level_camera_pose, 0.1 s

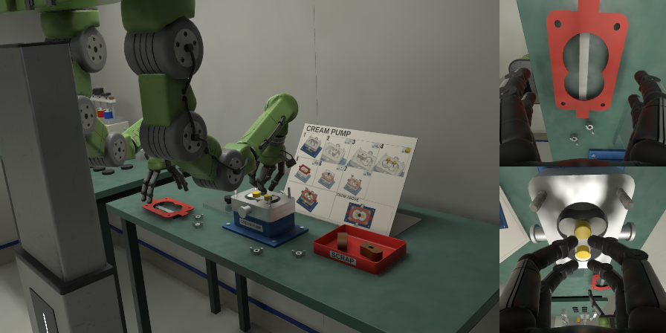R 9 468 1367, -24 94 25, -73 0 -69, 11, tips 18 -13 146, 18 14 146, -18 13 147, -18 -14 146. L -331 545 1582, 0 100 0, 73 0 68, 126, tips 18 74 146, 18 -74 146, -18 -74 146, -18 74 146. Base. Camera 1465, -2 29 96, 100 7 0
R502617592476594525427500431011t500500500i500500500m500500500r500500500 L417636645500600500573500568126t500500500i500500500m500500500r500500500 B500500500

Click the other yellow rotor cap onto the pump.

R502617592476594525427500431005t500503500i500497500m500496500r500504500 L417636646
